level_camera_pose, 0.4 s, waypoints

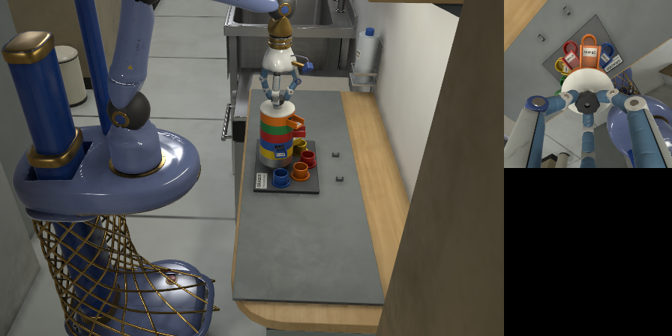R 73 641 1170, 0 100 0, -94 0 -34, 31, tips 0 -24 146, 20 12 146, -20 12 146. Base. Camera 1742, 0 60 80, 100 0 0
R518660543500600500406500466031t500500500i500500500m500500500 B500500500

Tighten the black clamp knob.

R518660542500600500412500453037t500497500i502501500m497502500
